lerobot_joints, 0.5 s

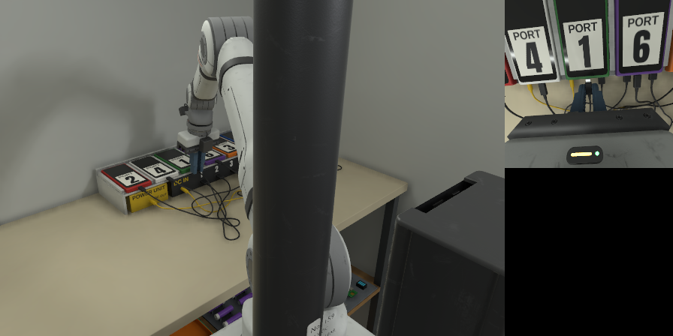R joints 22 51 73 7 47 -29, 712 -247 79, 17 2 -98, 5 -100 -1, 11. Torso joints 544. Base. Camera -245 320 600, 70 -57 -43, -63 -78 0
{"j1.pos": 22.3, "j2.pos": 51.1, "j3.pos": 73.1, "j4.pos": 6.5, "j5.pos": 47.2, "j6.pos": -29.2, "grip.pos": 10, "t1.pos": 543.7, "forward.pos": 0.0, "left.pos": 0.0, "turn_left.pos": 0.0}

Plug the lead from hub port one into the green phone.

{"j1.pos": 22.1, "j2.pos": 51.8, "j3.pos": 71.8, "j4.pos": 6.5, "j5.pos": 47.7, "j6.pos": -29.0, "grip.pos": 0, "t1.pos": 543.7, "forward.pos": 0.0, "left.pos": 0.0, "turn_left.pos": 0.0}
